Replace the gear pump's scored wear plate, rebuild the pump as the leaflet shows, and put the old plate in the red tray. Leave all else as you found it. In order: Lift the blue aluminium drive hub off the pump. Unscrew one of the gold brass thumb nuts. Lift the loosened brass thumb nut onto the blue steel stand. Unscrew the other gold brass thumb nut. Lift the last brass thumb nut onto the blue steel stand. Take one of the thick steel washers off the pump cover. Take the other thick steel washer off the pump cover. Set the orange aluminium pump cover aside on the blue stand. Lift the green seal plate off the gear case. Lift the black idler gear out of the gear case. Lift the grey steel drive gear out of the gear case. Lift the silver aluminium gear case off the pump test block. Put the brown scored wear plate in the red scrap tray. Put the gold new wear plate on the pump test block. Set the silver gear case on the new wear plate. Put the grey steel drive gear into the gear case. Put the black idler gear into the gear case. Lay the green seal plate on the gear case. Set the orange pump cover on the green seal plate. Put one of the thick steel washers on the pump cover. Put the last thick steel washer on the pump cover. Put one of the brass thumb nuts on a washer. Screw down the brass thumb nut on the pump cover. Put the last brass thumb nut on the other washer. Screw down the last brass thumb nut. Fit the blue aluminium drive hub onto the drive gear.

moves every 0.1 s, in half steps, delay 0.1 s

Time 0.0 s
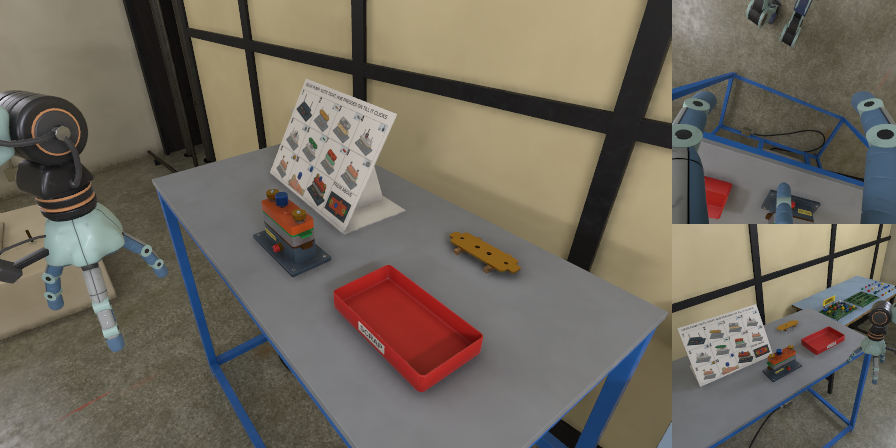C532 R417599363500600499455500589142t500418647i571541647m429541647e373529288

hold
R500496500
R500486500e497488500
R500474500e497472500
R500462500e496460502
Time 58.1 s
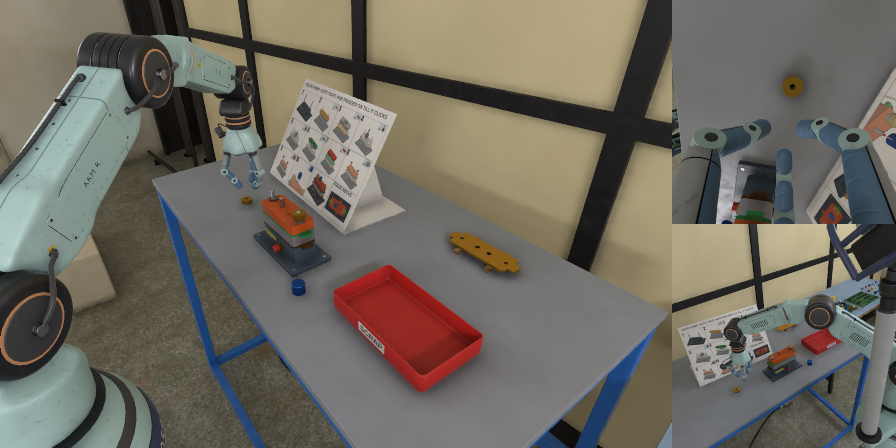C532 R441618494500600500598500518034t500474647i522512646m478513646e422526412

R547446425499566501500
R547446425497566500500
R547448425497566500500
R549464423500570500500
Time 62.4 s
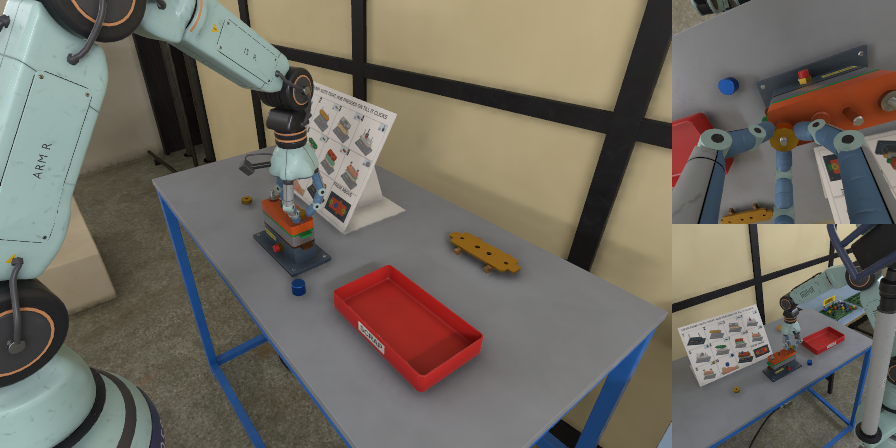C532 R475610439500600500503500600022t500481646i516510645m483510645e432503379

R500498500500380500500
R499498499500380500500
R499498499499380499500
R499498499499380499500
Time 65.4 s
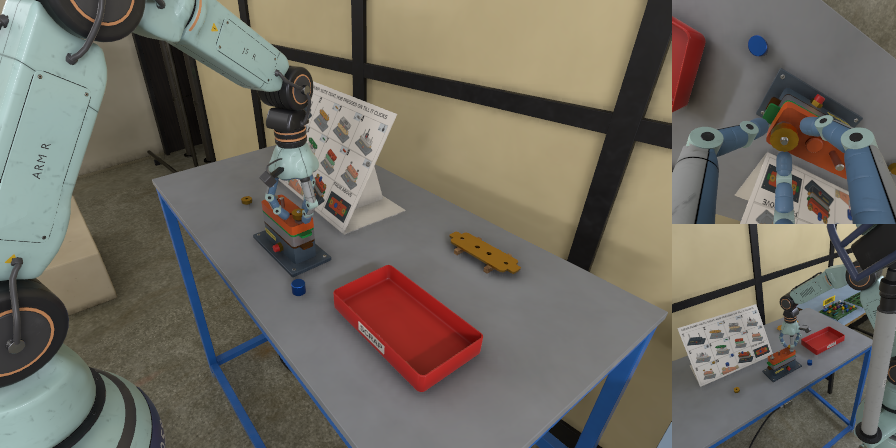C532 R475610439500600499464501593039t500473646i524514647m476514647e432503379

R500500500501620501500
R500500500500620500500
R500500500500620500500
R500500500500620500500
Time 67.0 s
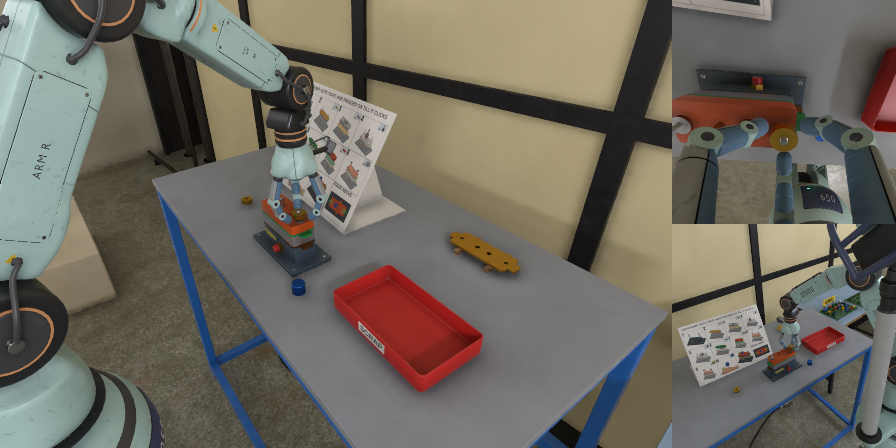C532 R475610439500600500493500400039t500473646i524514647m476514647e432503379

R500500500500572500500t500511501i489494500m511494500
Rt500511501m510494500
R500500500500504500500t500504499i494496498m506496498
Rt500505496i491495495m508495495
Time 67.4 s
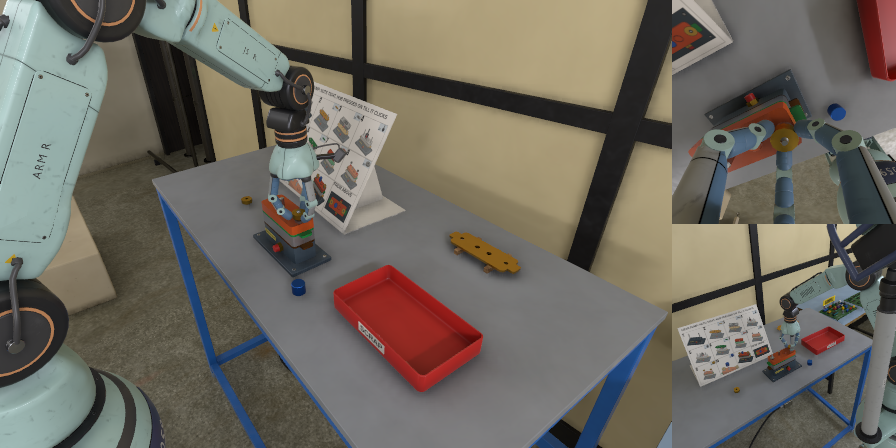C532 R475610439500600500462500408025t500480648i518510648m482511648e432503379

Rt500509494i487492492m512493492
Rt500510494m512493493
Ri487493493
Rt500510496
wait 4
R499496499
hold
hold
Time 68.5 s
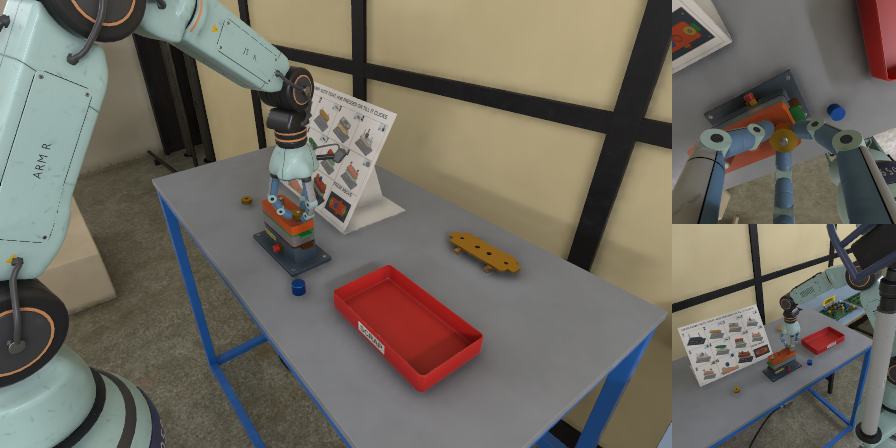C532 R475610439500600500462500408023t500480646i517509647m483510646e432503379

R499496501500450500500
R499496501500400500500
R499496499500382500500
R499496499500380500500
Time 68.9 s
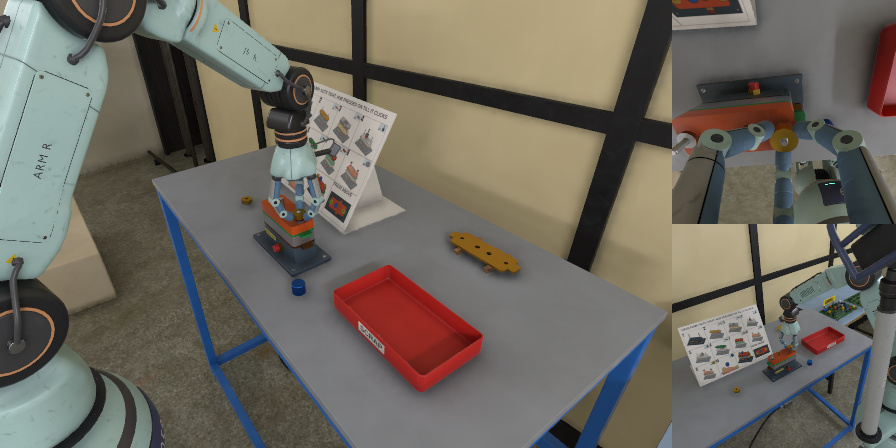C532 R475610439500600500519500402023t500480646i517510647m482509646e432503379

R499496499500380500500
R499496499500380500500
R499496499500380500500i488491493m513494494
R500496500499382499500
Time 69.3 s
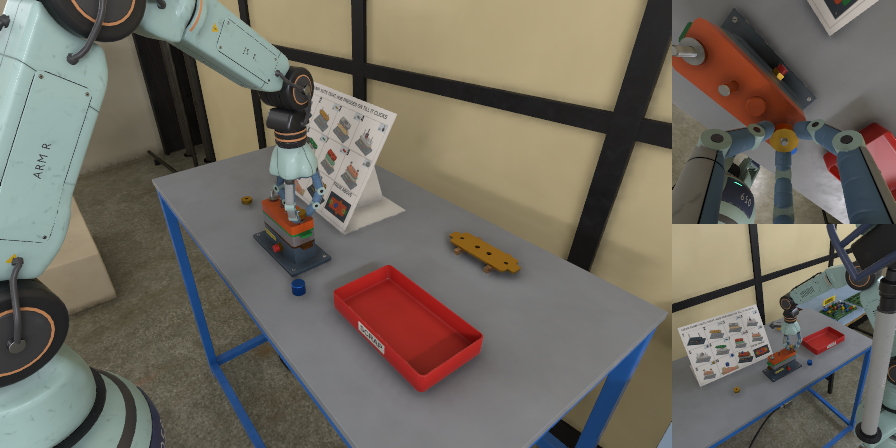C532 R475610439500600500588500453023t500480646i517510647m482509646e432503379

R500496500499380499500
R500496500500378500500
R500496500500378500500
R500496500500380500500
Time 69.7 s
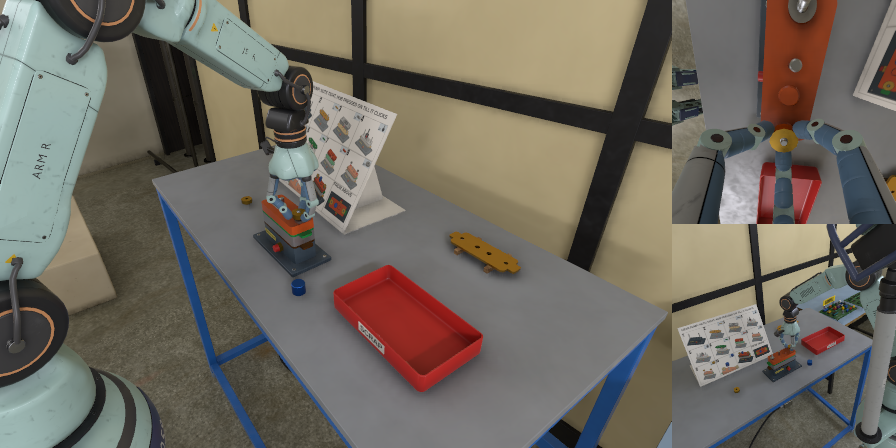C532 R475610439500600500596500530023t500480646i517509646m482510646e432503379

R500496500500380500500
R500496500500382500500
R500496500499380499500
R500496500499380499500
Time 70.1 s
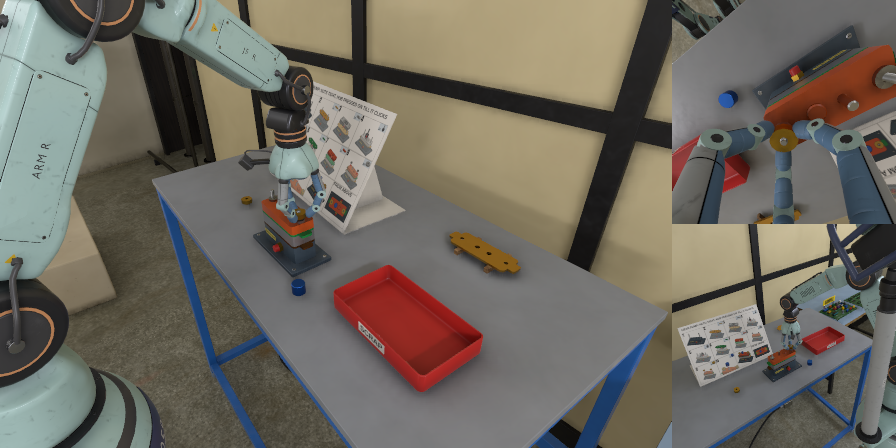C532 R475610439500600500526500596023t500480646i517509646m483509646e431502379

R500496500500378500500
R500496500500378500500
R500496500499382499500
R500496500499380499500
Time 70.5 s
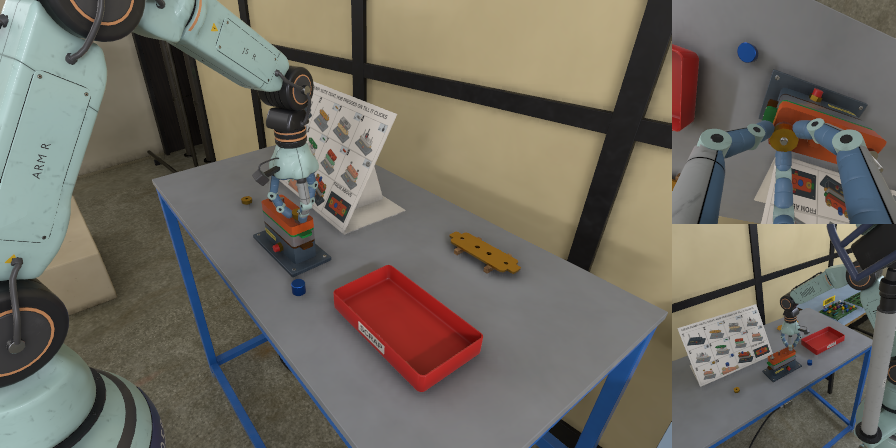C532 R475610439500600500440500580023t500480646i517509646m483510646e431502379

R500496500500380500500
R500496500500380500500
R500496500500380500500
R499496501500378500500
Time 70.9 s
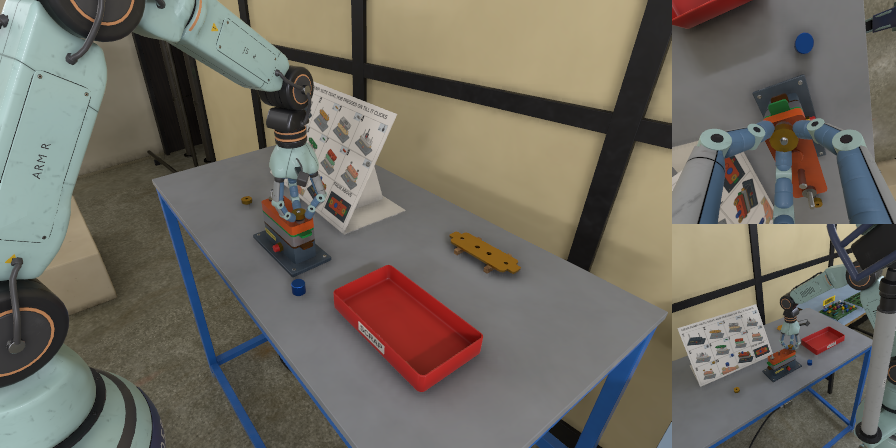C532 R475610439500600500400500503023t500480646i517509646m483510646e432502379

R499496501500380500500
R500496500500390500500t500508497i491494495m509496496
R500496500500430500500t500503499i497498499m503498499
R500498500500474500500t500499500i501500500m499500500
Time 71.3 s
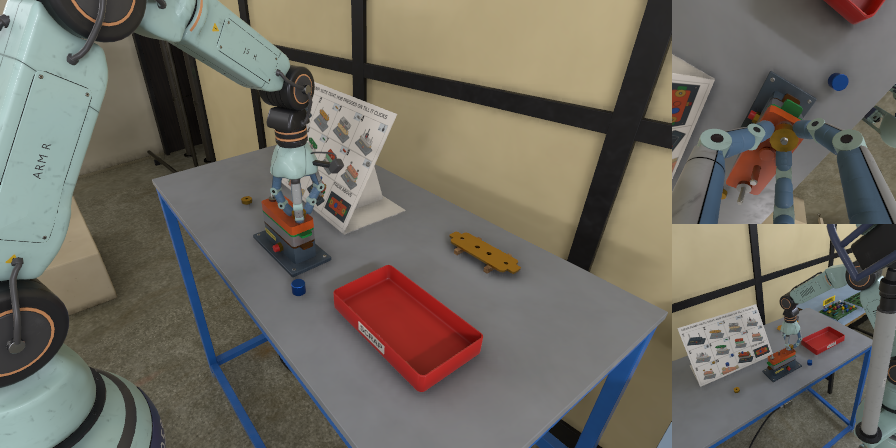C532 R475610439499600500424499435024t500480647i518510647m483510647e432503379

R499498499t500497500i502501500m497501500
Rt500495500i504502500m496502500
Rt500494500i505503500m495503500
R500500500t500497500i504503500m497503500
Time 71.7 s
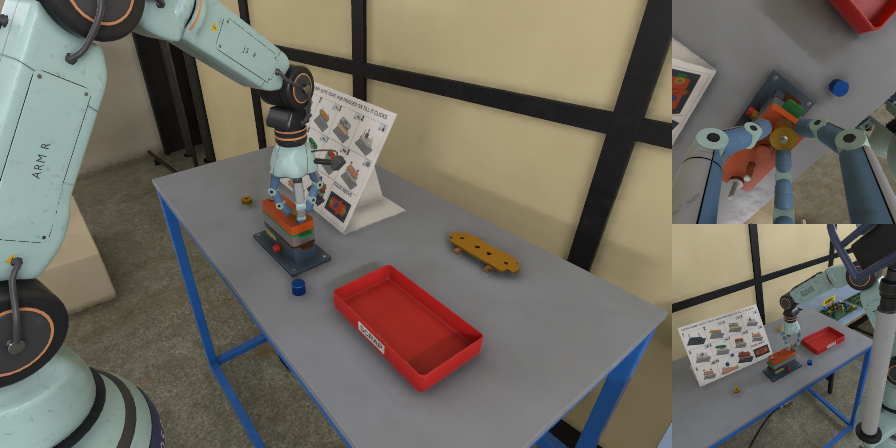C532 R475609439499600500425499434033t500474647i521512647m479512647e432502378

hold
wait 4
R500502500
hold
hold
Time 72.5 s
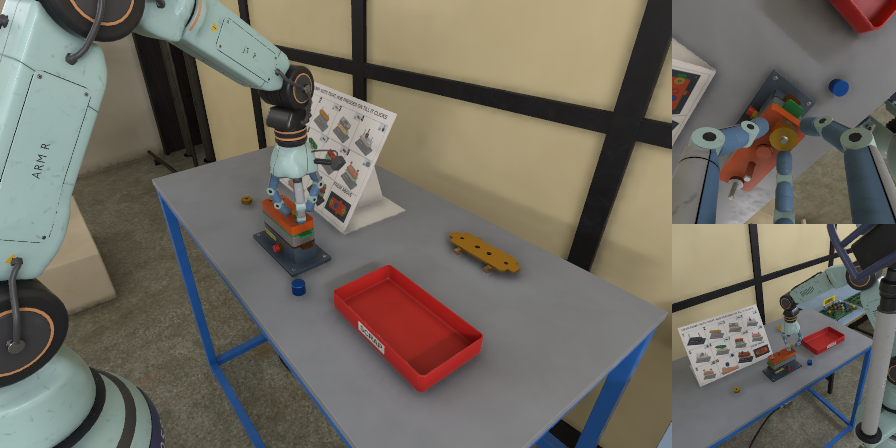C532 R475610439499600500425499434037t500473647i524513647m477514647e432503379

hold
R500500500500548500500
R500500500500598500500
R500500500500620500500
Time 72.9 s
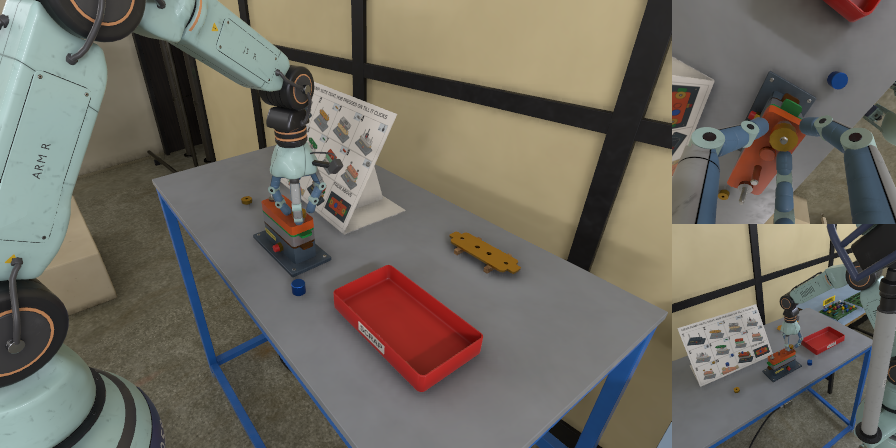C532 R475610439500600500407499463037t500473647i524513647m477514647e432503379

R500500500500622500500
R500500500500620500500
R500500500500620500500
R500500500500622500500
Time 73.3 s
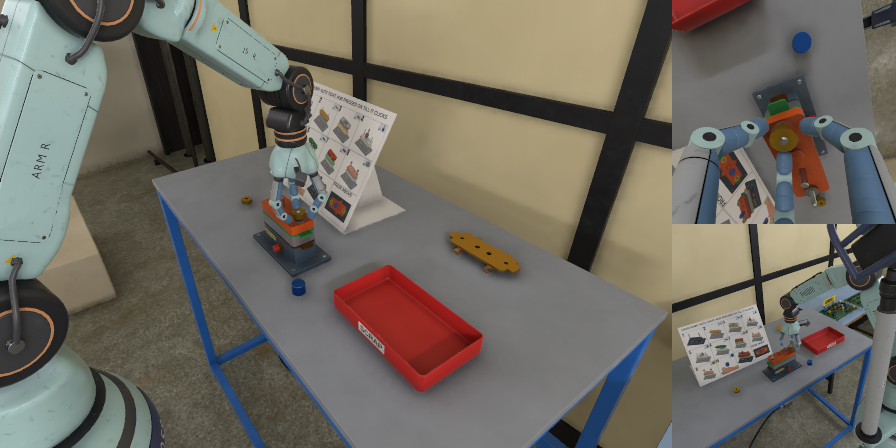C532 R475610439500600500409500540037t500473647i524513647m477514647e432502378

R500500500500620500500
R500500500500620500500
R500500500500618500500
R500500500501620501500
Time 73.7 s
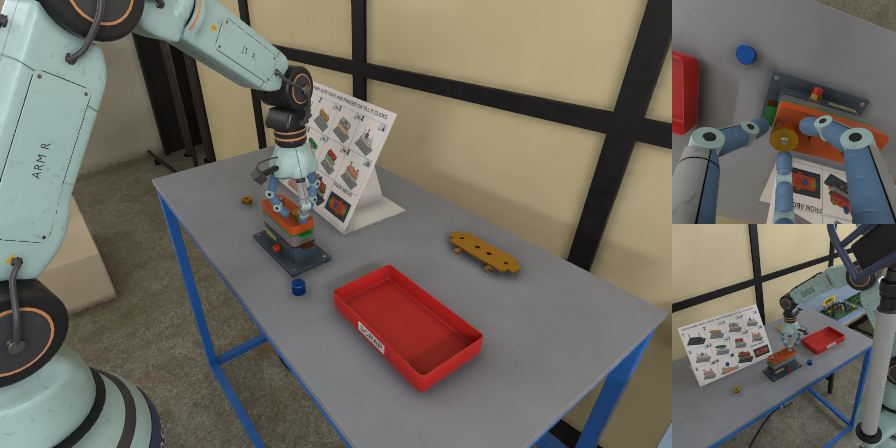C532 R475610439500600499485501599037t500473647i524514647m477514647e431502379

R500500500501622501500
R500500500500618500500
R500500500500620500500
R500500500500620500500
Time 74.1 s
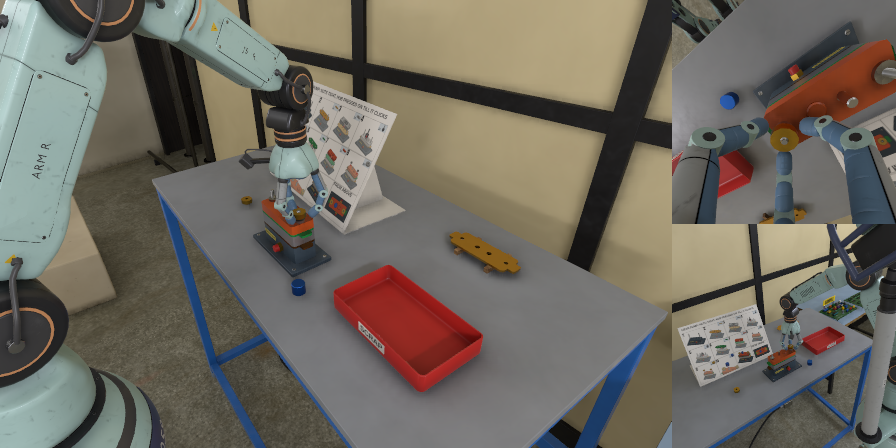C532 R475610439500600499560501580037t500473647i524514647m477514647e432502379

R500500500500620500500
R500500500500620500500
R500500500503620500500
R500500500503620500500
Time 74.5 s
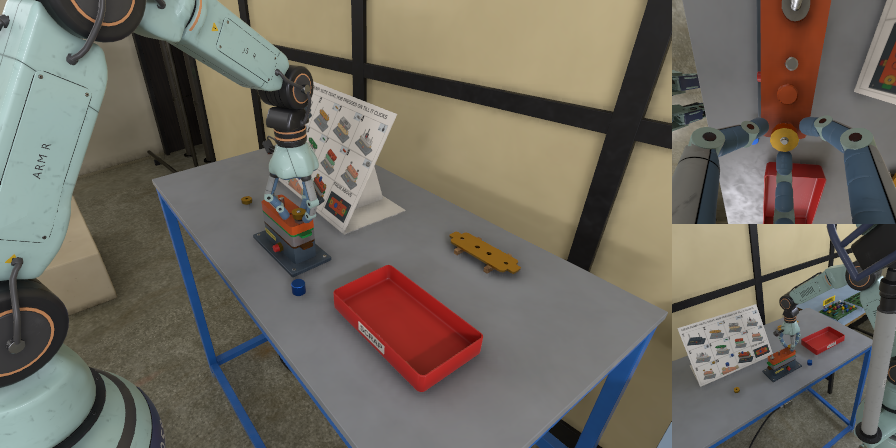C532 R475610439500600499600500492037t500473647i524514647m477514647e432502379

R500500500500620500500
R500500500500620500500
R500500500500620500500
R500500500500620500500
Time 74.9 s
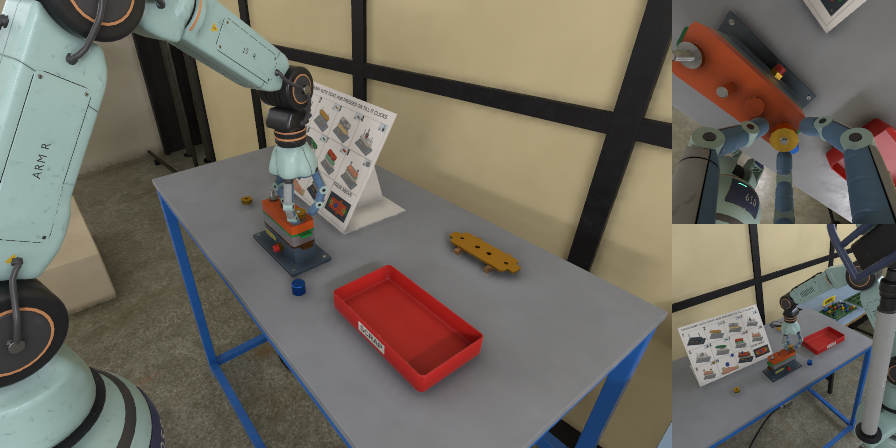C532 R475610439500600499556500417037t500473647i524514647m477514647e432502379

R500500500500620500500
R500500500500620500500
R500500500500612500500t500506500i494497500m505497500
R500500500500572500500t500504499i498499499m502499499
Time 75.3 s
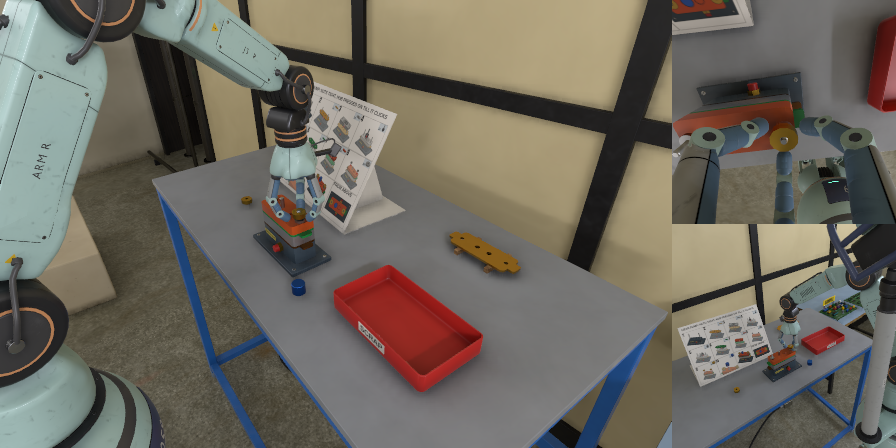C532 R475610439500600499482499402037t500473647i523513647m477514647e432503379

Rt500505498i493496497m507496497
Rt500505500i495497500m504497500
Rt500503501i497498501m502498501
Rt500499500i501500500m499500500
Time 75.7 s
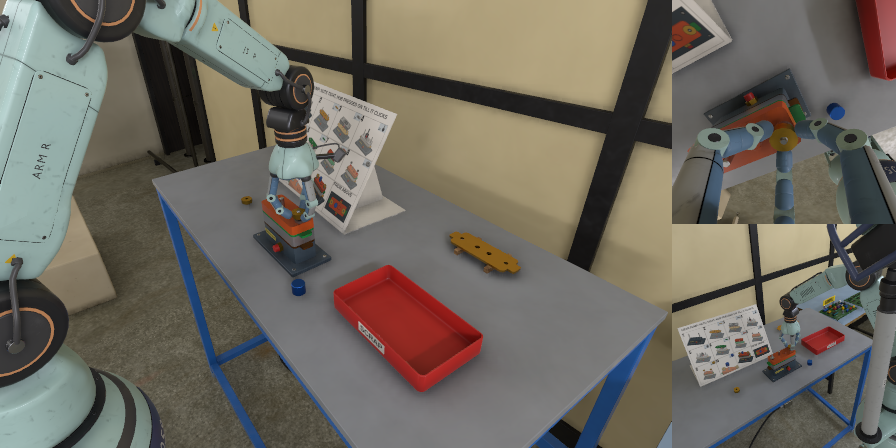C532 R475610439500600499462499408026t500479646i518511646m482511646e432503379

R500500500500500500500t500503498i495497497m505497497
Rt500507496i489494494m510494494
Rt500509496i488493494m511493494
hold
Rm510494495
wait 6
R500498500500450500500
R500498500500400500500
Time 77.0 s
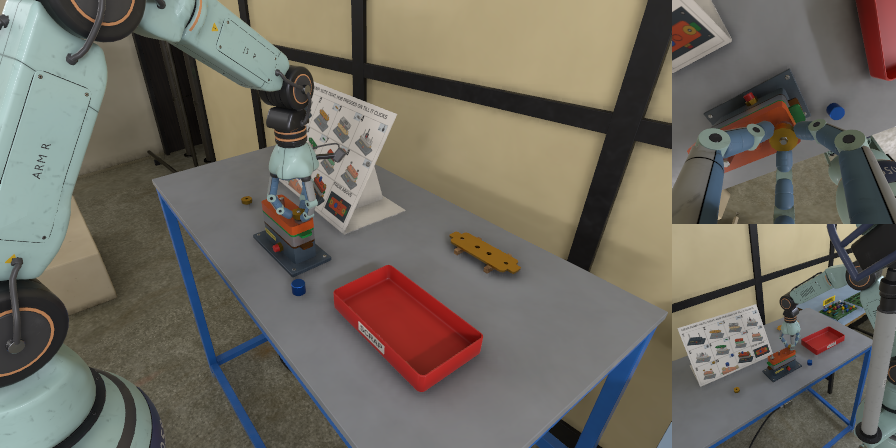C532 R475610439500600499466499406023t500480645i517511646m483510645e432503379

R499498501500382500500
R499498501500380500500
R500498500500380500500i490492494
R500498500500380500500
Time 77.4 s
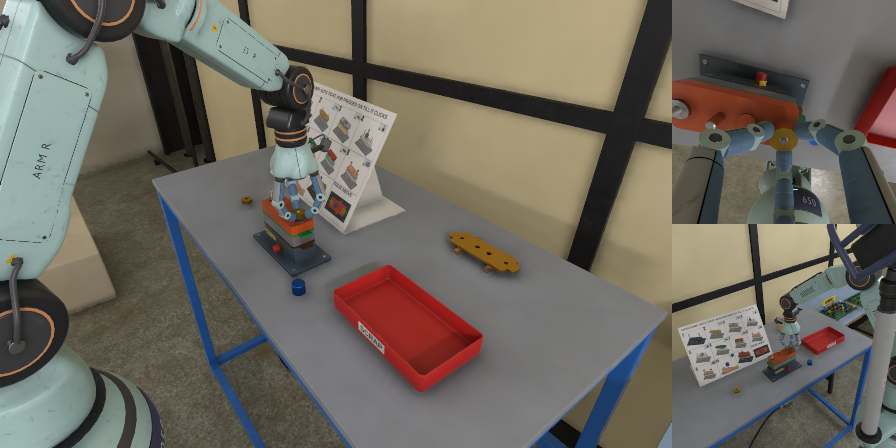C532 R475610439500600499550499414023t500480645i517511646m483510645e432503379

R499498501500380500500
R499498501500380500500
R500498500500380500500
R500498500500380500500
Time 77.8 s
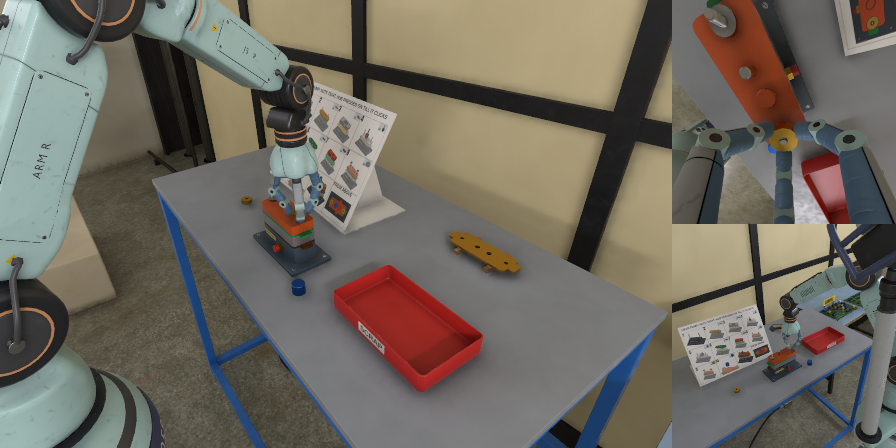C532 R475610439500600500597500474023t500480645i517511645m483510645e432503379

R500498500500380500500
R499498499499380499500i491492495
R499498499499378499500
R500498500500380500500
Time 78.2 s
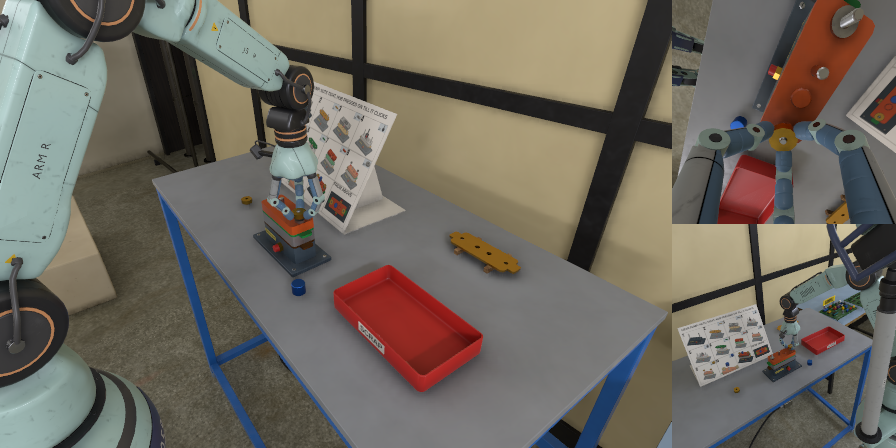C532 R475610439500600500573500568023t500480645i517510645m483510645e431502379

R500498500500380500500
R500498500499380499500
R500498500499378499500
R500498500500380500500
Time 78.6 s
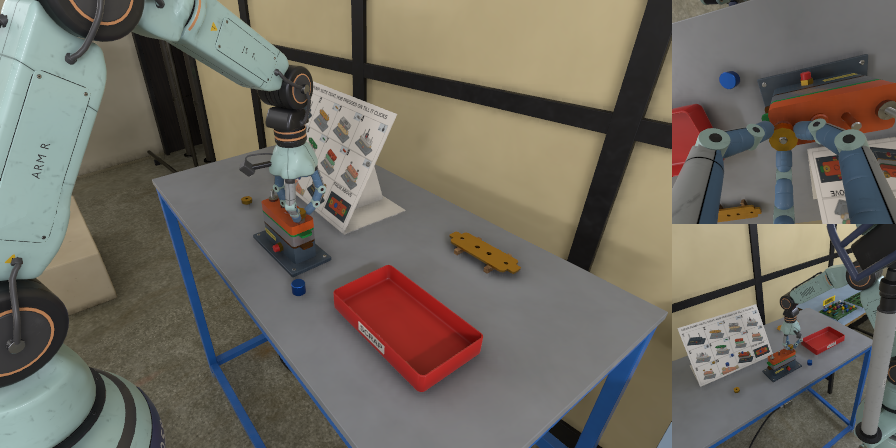C532 R475610439500600500492500600023t500480646i517510645m483510645e431502379

R501498499500382500500
R501498499499380499500
R500498500499380499500
R500498500500380500500
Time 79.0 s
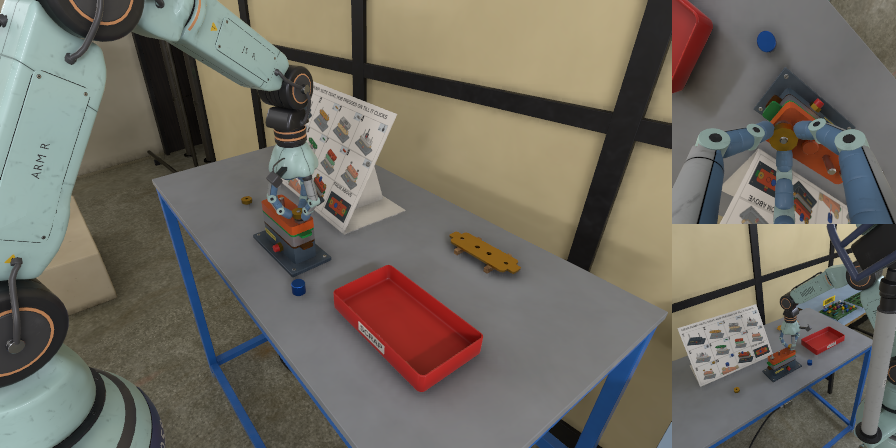C532 R475610439500600500424500565023t500480645i517510645m483510645e431502378

R501498499500380500500
R501498499499380499500
R500498500499378499500
R501498501500386500500t500506498i493493496m508496497
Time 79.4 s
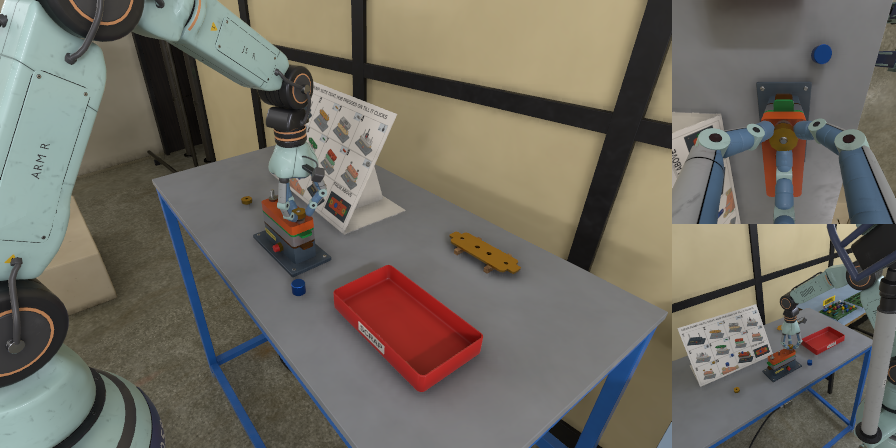C532 R475610439500600499404500471023t500480646i517510645m483510645e431502378

R501498501500428500500t500502499i498498499m503499499
Rt500499500i501501500m499500500
R500498500500496500500t500497500i502501500m497501500
Rt500497500i502501500
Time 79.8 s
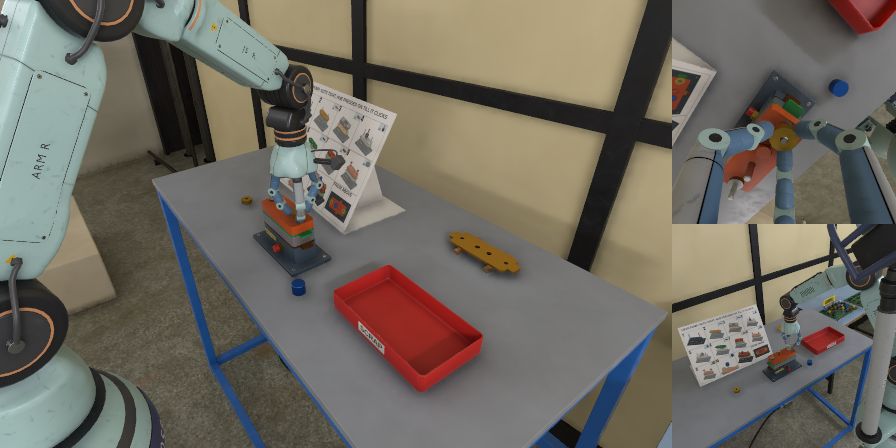C532 R475609439500600499425500434026t500479646i519512646m482511646e431502378

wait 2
Rt500498500i502501500m498501500
Rt500498501m497501501
Rt500498501i503501501m497501501
Rm498501501
Rt500499500
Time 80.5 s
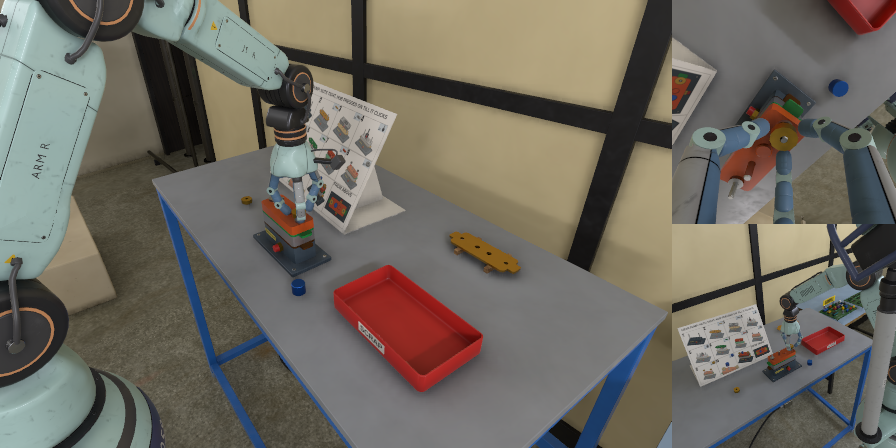C532 R475609439500600500425500434036t500474647i523513647m477513646e431502378

hold
R500500500500508500500
R500500500500550500500
R500500500500594500500
R500500500500616500500
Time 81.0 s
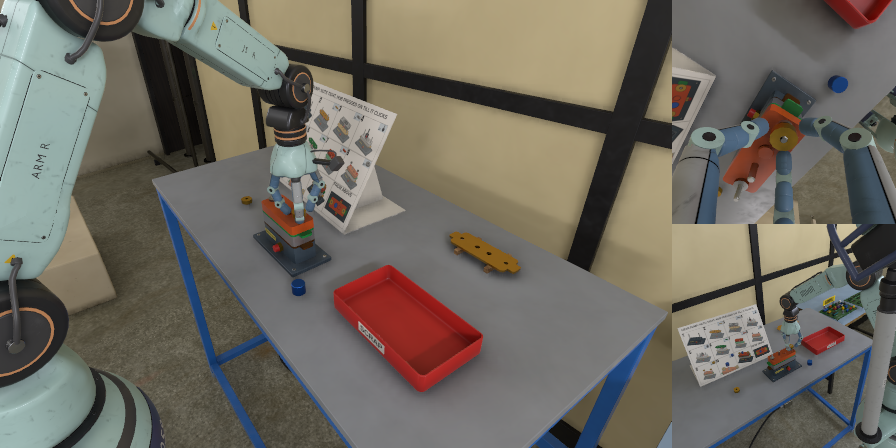C532 R475609439500600499416500446036t500473646i523513647m477513646e431502378

R500500500500620500500
R500500500500620500500
R500500500500620500500
R500500500501620501500
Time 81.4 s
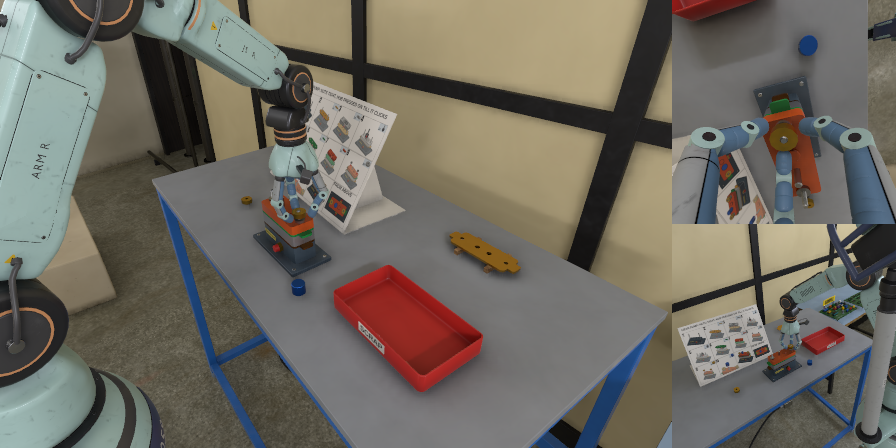C532 R475609439500600499405500530036t500473646i523513647m477513646e431502378

R500500500501620501500
R500500500500620500500
R500500500500620500500
R500500500500620500500
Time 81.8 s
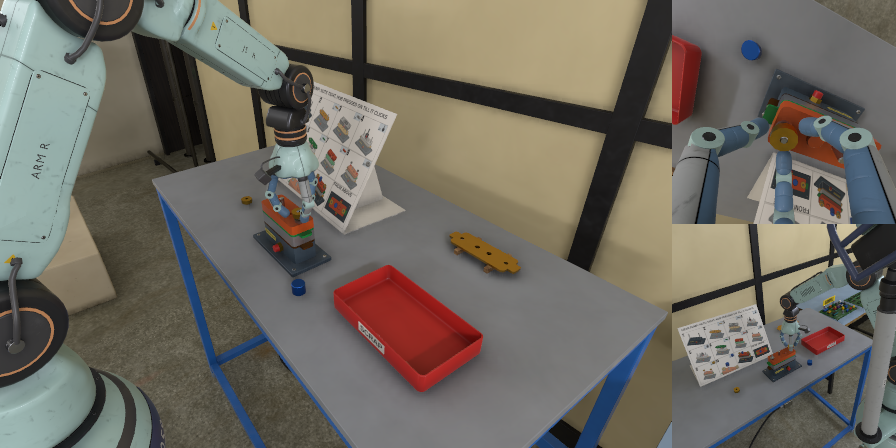C532 R475609439500600500475500597036t500473646i523513647m477513646e431502378

R500500500500620500500
R500500500500620500500
R500500500501620501500
R500500500501620501500
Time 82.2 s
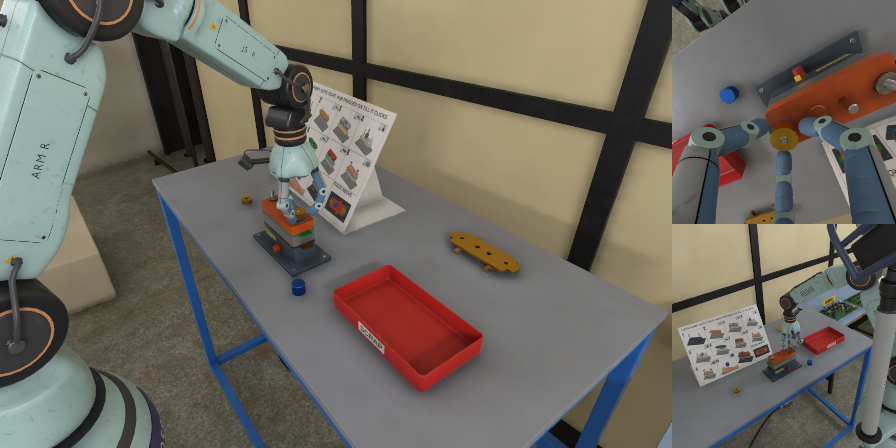C532 R475609439500600499560500580036t500473646i523513647m477513646e431502378

R500500500500620500500
R500500500500618500500
R501500501500620500500
R500500500500620500500
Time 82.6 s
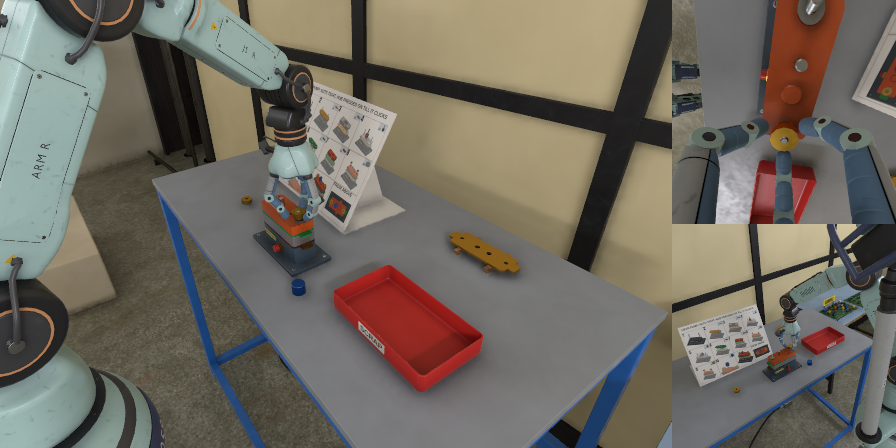C532 R475609439500600499600500504036t500473646i523513647m477513646e432502379

R500500500500620500500
R500500500501620499500
R500500500501620499500
R500500500500620500500
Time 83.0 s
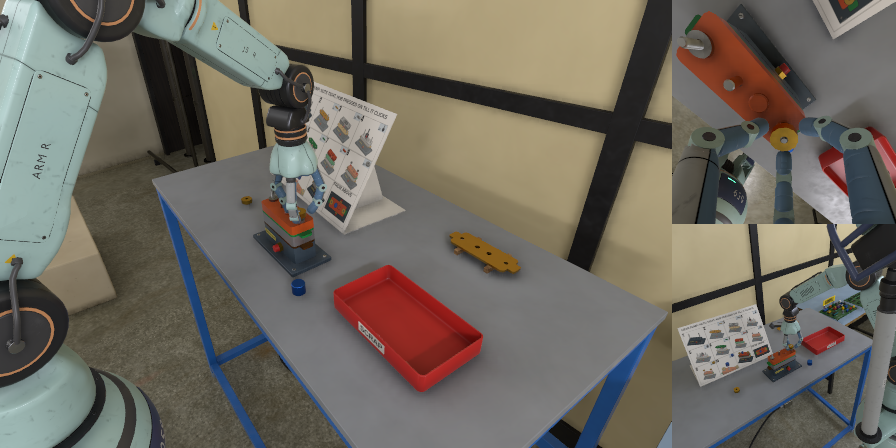C532 R475609439500600499565499424036t500473646i523513647m477513646e431502378

R500500500501620501500
R500500500500620500500
R500500500500612500500t500506500i494497500m505497500
R500500500500570500500t500503500i498499499m502499500
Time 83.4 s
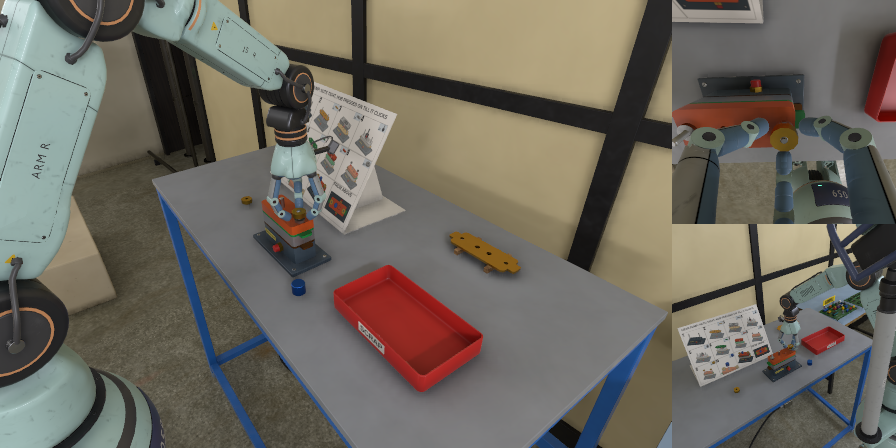C532 R475609439500600499482499402036t500474646i523513647m477513646e432502379

R500500500500526500500t500505498i493496497m506496497
Rt500505500i495497500m504498500
Rt500504501i497498501
Rt500499500i500499500m501500500
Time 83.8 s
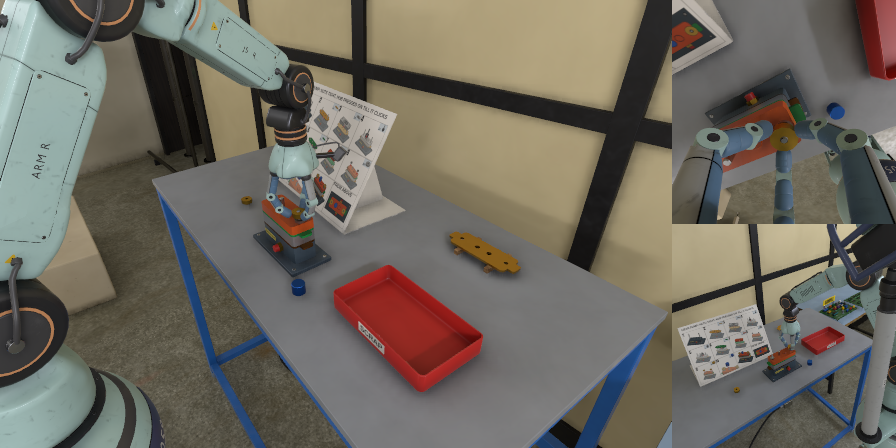C532 R475609439500600500462500408026t500479646i518510646m481510646e431502378

R500500500500500500500t500503497i494497496m506497496
Rt500508495i489494493m511494493
Rt500509496i488493494m512493494
Ri489494494m511494495
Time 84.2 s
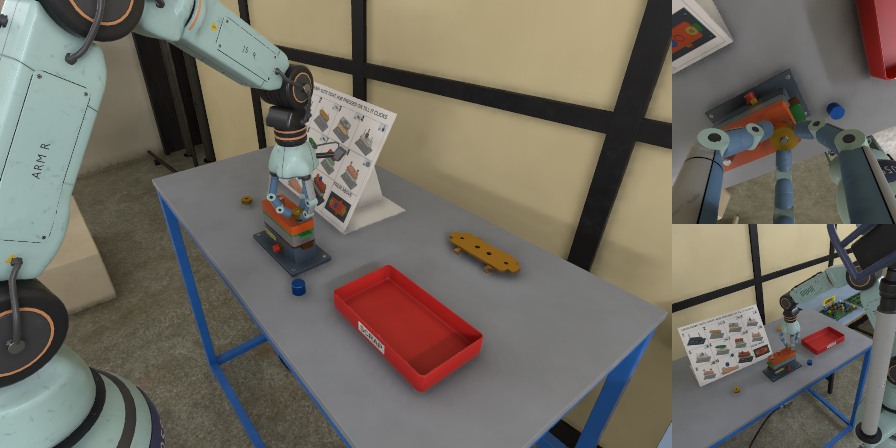C532 R475609439500600500462499408023t500480645i517510645m483510645e432502379

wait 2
R500498500500450500500
R500498500500400500500
R500498500500382500500
R500498500500380500500
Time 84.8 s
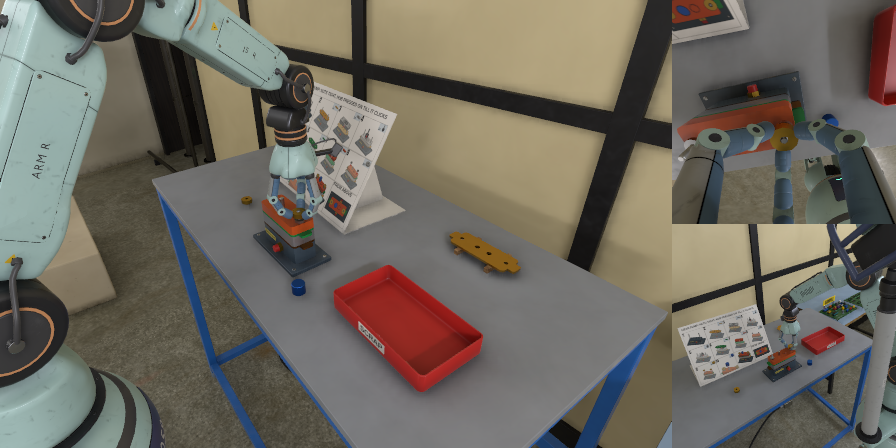C532 R475609439500600500508500400023t500480645i517510645m482509645e432502379

R500498500500378500500
R500498500500380500500
R500498500500380500500
R500498500500380500500t500507497i490493494m512496494
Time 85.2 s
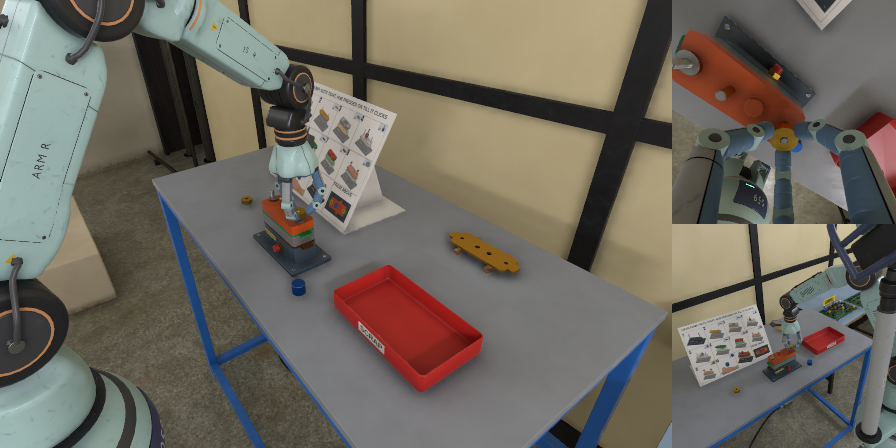C532 R475609439500600499583500444023t500480645i517510645m482509645e432502379

R500498500500380500500
R500498500500380500500
R500498500500378500500
R500498500500380500500
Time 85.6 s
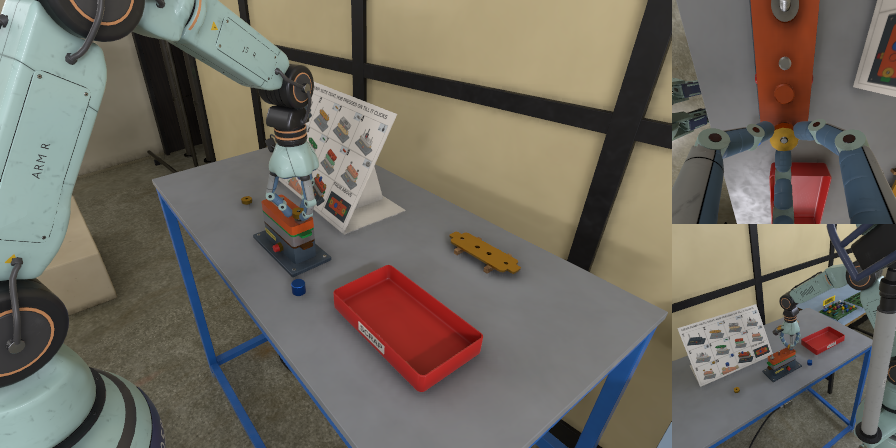C532 R475609439500600499596500530023t500480645i517510645m482509645e431502378

R500498500500380500500
R500498500500380500500
R500498500500380500500
R499498501499380499500i490493495m512497495
